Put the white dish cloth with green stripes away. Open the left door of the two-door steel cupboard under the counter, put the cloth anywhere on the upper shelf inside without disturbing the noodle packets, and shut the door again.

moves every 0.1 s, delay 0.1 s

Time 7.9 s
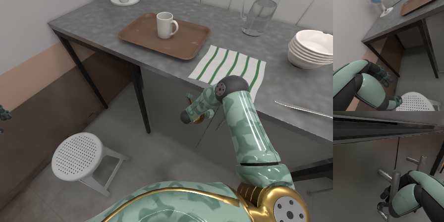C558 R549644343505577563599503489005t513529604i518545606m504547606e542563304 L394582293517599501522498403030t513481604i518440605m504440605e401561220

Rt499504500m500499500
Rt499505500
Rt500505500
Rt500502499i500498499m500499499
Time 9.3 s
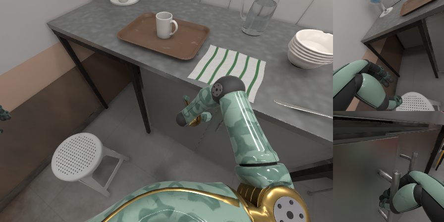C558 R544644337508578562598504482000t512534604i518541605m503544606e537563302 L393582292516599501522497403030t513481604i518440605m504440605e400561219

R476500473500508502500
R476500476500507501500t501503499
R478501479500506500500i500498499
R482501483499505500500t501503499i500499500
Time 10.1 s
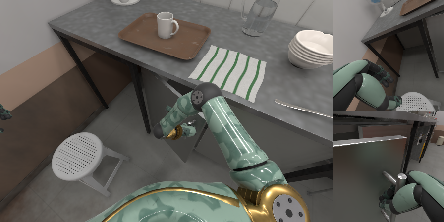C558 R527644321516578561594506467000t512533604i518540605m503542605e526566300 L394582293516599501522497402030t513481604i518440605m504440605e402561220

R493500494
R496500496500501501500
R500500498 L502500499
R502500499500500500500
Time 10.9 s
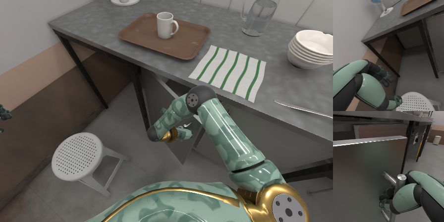C558 R525644319517578560594506465000t512533604i518540605m503542605e525567300 L394582293516599501522498403030t513481604i518440605m504440605e402561220

Rt500483500i502521501m500519501
Ri500519500m500515500
Ri500515498m500509500
Rt501496500i499507498
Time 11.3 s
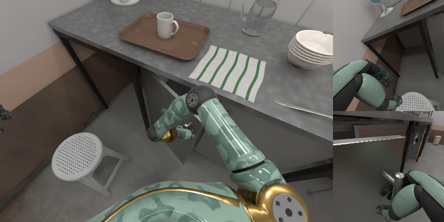C558 R525644319517578560594506465029t512518604i519559607m503560605e525567300 L394583293517599501522498403030t513481604i518440605m504440605e402561220

Ri499502499
hold
hold
R500499498
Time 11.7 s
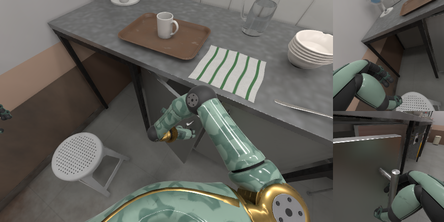C558 R525644319517578560594506465034t513516604i518563605m503562606e525567300 L394583293516599501522498403030t513481604i518440605m504440605e402561220

R498493492
R495486485
R493479480
R494473478499499501500
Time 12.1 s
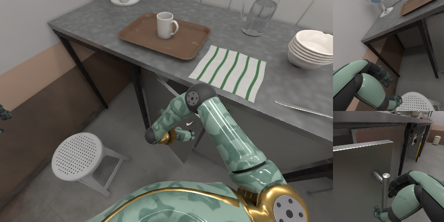C558 R522639313517578560594506466035t513515604i518563605m503562606e523562298 L394583293517599501522497403030t513481604i518440605m504440605e402561220

R503467480496499506500
R513463483493500511500
R522465491491501513500
R528471498490501515500
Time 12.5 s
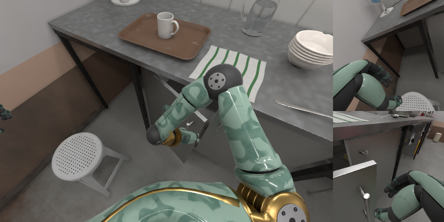C558 R526624306505585553592516465035t513515604i518563605m503562606e538546298 L394583293517599501522498402030t513481604i518440605m504440605e402561221

R528477504491501514500e565484494
R525482508493501513500
R522487512494500512500
R521492515494499512500
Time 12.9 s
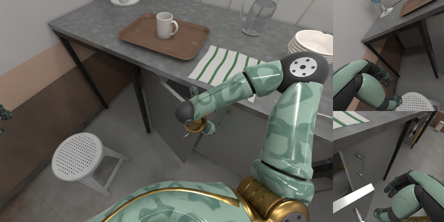C558 R535616309489590543588529462035t513515604i518563605m503562606e559542294 L394583293516599501522498402030t513481604i518440605m504440605e401561220

R520497518495499512500
R518501519495499512500
R515507520494498511500
R511513519494498511500
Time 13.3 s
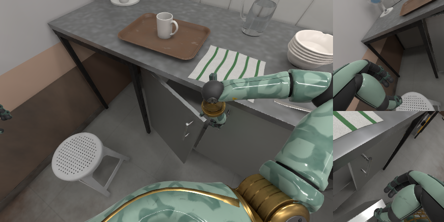C558 R542615317471589534582542460035t513515604i518563605m503562606e578546288 L394583293517599501522498402030t513481604i518440605m504440605e401561220

R506519516495497511500
R501522512495496511500
R496520509495496510500
R493515506496496509500
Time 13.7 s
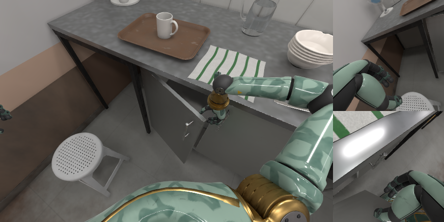C558 R543624323455586524576551460035t513515604i518563605m503562606e583554288 L393583293517599501522497403030t513481604i518440605m504440605e401561220

R490509503497496508500
R486504500497496506500
R480501496497495505500
R473500492498495505500t499500500
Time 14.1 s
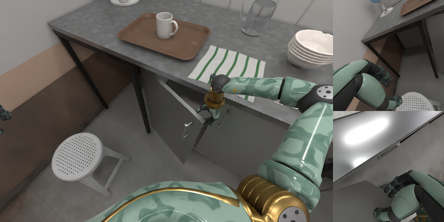C558 R537627324445582516573557462034t514516604i518563605m503562606e581557291 L393583293516599501522498403030t513481604i518440605m504440605e401561220

R468500489499495504500
R464500487500495503500
R461501485500494503500
R460500485500494503500t499499500
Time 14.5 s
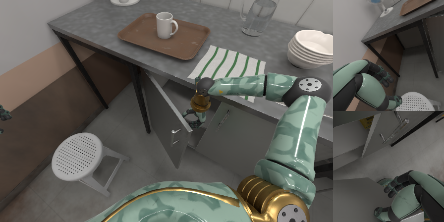C558 R519627319439578510573561468033t513517604i518563605m503562606e571555296 L393583293516599501522497403030t513481604i518440605m504440605e401561220

R460500485501495503500
R460500485502495503500
R460500486502495503500
R460500486501495503500
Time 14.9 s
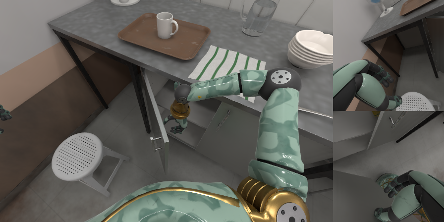C558 R501627312435576507573564475034t513516604i518563605m503562606e558554301 L394583293516599501522497403030t513481604i518440605m504440605e401561220

R460500487502495502500
R460500489502495502500
R460499491502495503500
R461500493502496503500
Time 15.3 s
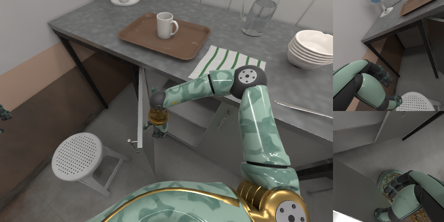C558 R483627308433574503573566482034t513516604i518563605m503562606e543555302 L394583293516599501522497403030t513481604i518440605m504440605e402561220

R463500495503497503500
R466500497503497503500
R470500498503497502500
R473500499502497502500
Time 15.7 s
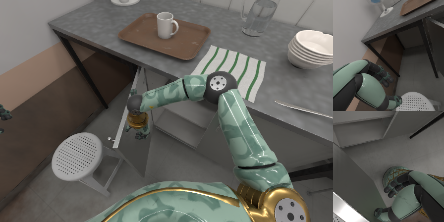C558 R467627306431572503572569488034t513516604i518563605m503562606e530558300 L394583293516599501522497403030t513481604i518440605m504440605e402561220

R476499501502498503500
R479499501502498502500
R482500501502498502500
R485500501502499502500
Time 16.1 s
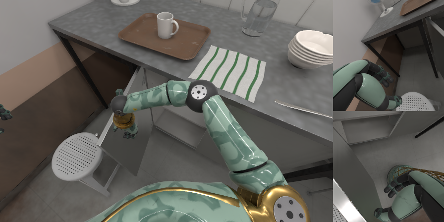C558 R457627307429571502570571492034t513516604i518563605m503562606e523561298 L394583293516599501522498403030t513481604i518440605m504440605e402561220

R489500501502499501500
R492500501501499501500
R496500500
R500499499
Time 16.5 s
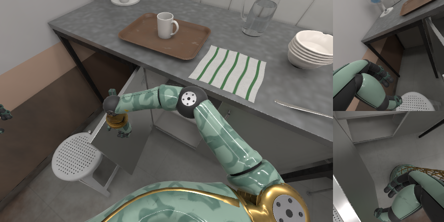C558 R452627308428570502569572494034t513516604i518563605m503562606e518564295 L394583293516599501522498403030t513481604i518440605m504440605e402561220

hold
hold
hold
hold
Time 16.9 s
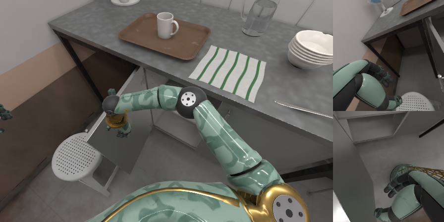C558 R452627308428569502569572494034t513516604i518563605m503562606e518564295 L394583293516599501522498403030t513481604i518440605m504440605e402561220

R511495503502498499500t500491500i500508500m500509500
R522490508503495497500t500484500i500516500m500516500
R532486514503492495500i500514500
R539483519504490493500
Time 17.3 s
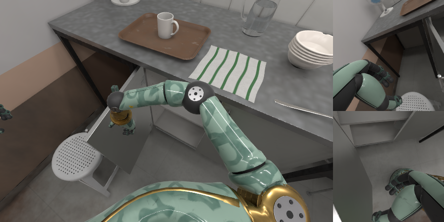C558 R460623312431572500572569501059t512504605i518576605m503575606e524559298 L394583293517599501522498403030t513481604i518440605m504440605e402561220

R541481521505489493500
R542481522505488493500
R542481522505488493500
R541481522505489492500
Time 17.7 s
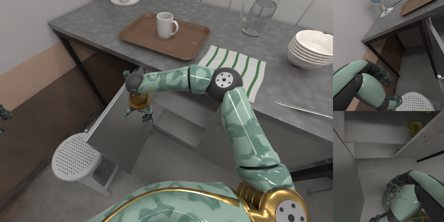C558 R478615321439579494577561520065t512500604i518578605m503578606e537553300 L394583293517599501522498403030t513481604i518440605m504440605e402561220

R541481522505489492500
R542481521505489493500
R542481521506489493500
R541481522506489492500
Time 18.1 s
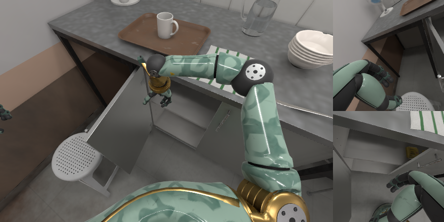C558 R496607331450586491578550537065t512500604i518578605m503578606e549549299 L394583293517599501522498403030t513481604i518440605m504440605e401561220

R541481522505489492500
R541482522505489492500
R541482522506489493500
R542482522506489493500
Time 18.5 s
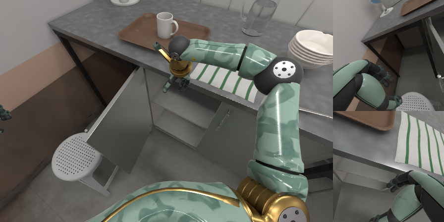C558 R512599340460591490576539552065t512500604i518578605m503578606e555547298 L394583293517599501522498403030t513481604i518440605m504440605e401561220

R542483521505488492500
R542483521505488492500
R542485522506489492500
R542486522506489493500
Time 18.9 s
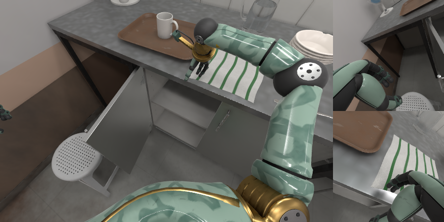C558 R533591352474596492568524569065t512500604i518578605m503578606e565546295 L394583293517599501522498403030t513481604i518440605m504440605e401561220

R542486522506488493500
R543488521506487492500
R544492521506487492500
R544496521506487493500
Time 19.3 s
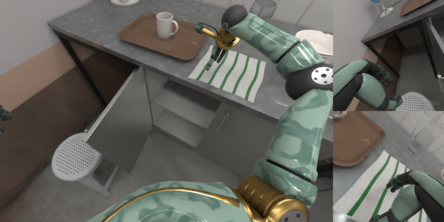C558 R552586362485599496555511583065t512500604i518578605m503578606e570547293 L394583293517599501522498403030t513481604i518440605m504440605e401561220

R541504520506488493500
R537511518505489494500
R528513513504491495500
R519511508503494497500
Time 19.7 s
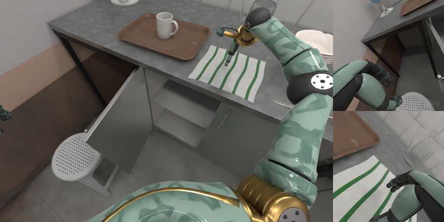C558 R566589370493600501543502590065t512500604i518578605m503578606e573551294 L393583293517599501522498403030t513481604i518440605m504440605e401561220

R509506503
hold
R500500498
hold
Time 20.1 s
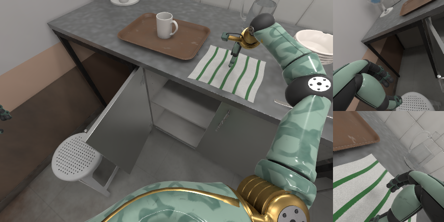C558 R570591372495600503539500592065t512500604i518578605m503578606e574554294 L393583293516599501522498403030t513481604i518440605m504440605e401561220

R501502498
R503510499500500499500
R505519499499500498500
R506523499
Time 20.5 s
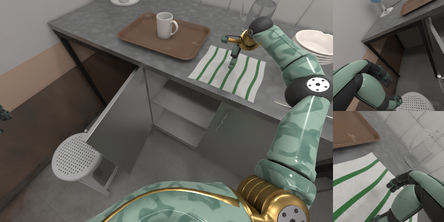C558 R571595372496600502539500592065t512500604i518578605m503578606e575555295 L393583293516599501522498403030t513481604i518440605m504440605e401561220

R506521500500500499500
R504516499500500499500
R502511498
hold
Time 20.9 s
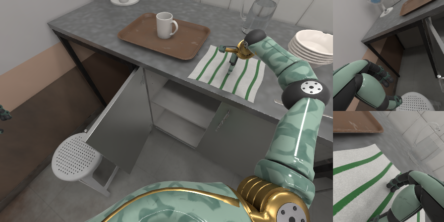C558 R572602373498600502539499592065t512500604i518578605m503578605e576558295 L393583293516599501522498403030t513481604i518440605m504440605e401561220

Rm500501500
hold
hold
R501503499t500505500i500495500m500496500
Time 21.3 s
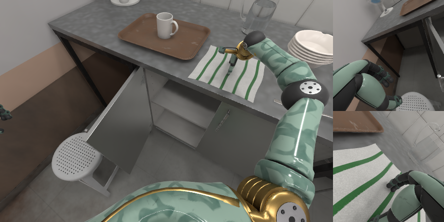C558 R573602373498600502539499592066t512500604i518578605m503579605e576558296 L394583293517599501522498403030t513481604i518440605m504440605e401561221

Rt500506500m500494500
Ri500495500
Rt500506500i500495500m500495501
Rt500506500i500495500m500495501
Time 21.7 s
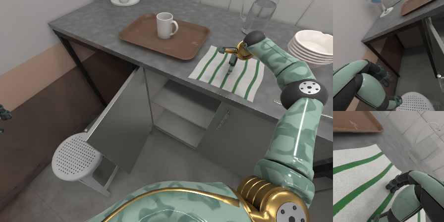C558 R573602373498600502539499592057t512504604i518572605m503574605e575558296 L394583293517599501522498403030t513481604i518440605m504440605e401561221

Rt500506500i500495500m500495500
Rt500506500i500495500m500495500
Ri500495500m500495500
Rt501506500i500495500m500495500
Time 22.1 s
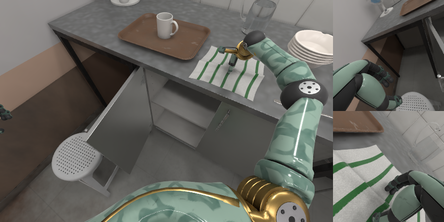C558 R573602373498600502539499592046t512509604i518566605m503569605e575558296 L394583293517599501522498403030t513481604i518440605m504440605e401561221

Ri500495500
Rt501505500i500495500m500496500
Rt500505500i500495500m500496500
Ri500495500m500496500
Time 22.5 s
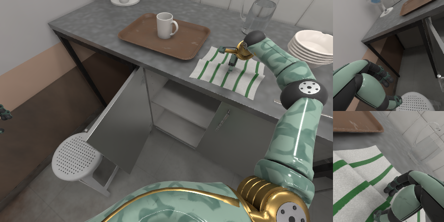C558 R573602373498600502539499592038t513512604i518562605m503565605e575558296 L394583294517599501522498403030t513481604i518440605m504440605e401561221

Rt500504500i500495500m500496500
R501502499t500504500i500495500m500496501
Rt500504500i500495500m500496501
R501503499t500504500i500495500m500496500
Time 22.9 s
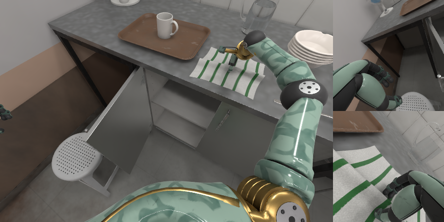C558 R573602373498600502539499592028t512517604i518555605m504559605e575558296 L394583293517599501522497403030t513481604i518440605m504440605e401561221

R501503498t500504500i500495500m500496500
Rt500504500i500495500m500496500
Rt500504500i500495500m500496500
Rt500504500i500495500m500496500
